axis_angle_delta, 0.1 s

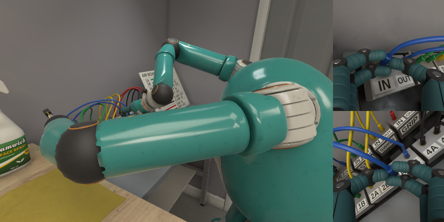R 506 -73 974, 73 -36 -58, -65 -64 -42, 0, tips 0 -8 129, 12 12 131, -12 2 129. L 725 50 933, 62 -65 -44, -54 -76 37, 0, tips 0 8 130, 12 -11 133, -12 -3 127. Base. Camera 176 593 1262, 23 -92 -33, -97 -25 3

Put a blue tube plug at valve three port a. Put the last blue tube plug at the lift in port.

right position: 0.1 0.0 0.0; thumb: 0.0 0.8 -0.5; index: 0.0 -1.9 -1.5; middle: 0.0 0.7 0.5
left position: 0.0 0.2 -0.7; rotation: 0.60 0.79 0.15 0.4; thumb: 0.0 -1.5 -1.2; index: 0.0 1.8 -1.1; middle: 0.0 0.4 -0.2
base: 0.0 0.0 0.0
